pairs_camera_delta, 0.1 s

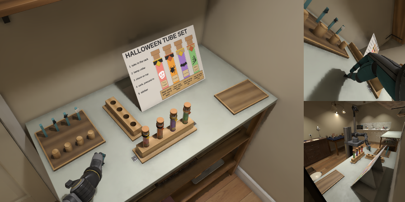R -206 250 1033, 7 32 95, 15 -94 30, 0, tips 12 32 104, 14 46 105, 5 37 62. Base. Camera 960, 0 -67 -74

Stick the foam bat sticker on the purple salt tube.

position x=-3 y=+6 z=+0 rotation rx=-3.0 ry=-0.3 rz=+0.3 thumb thumb_x=+0 thumb_y=-1 thumb_z=+0 index index_x=+0 index_y=+1 index_z=+0 middle middle_x=+0 middle_y=+0 middle_z=+1 | base forward=+0 left=+0 turn_left=+0.0
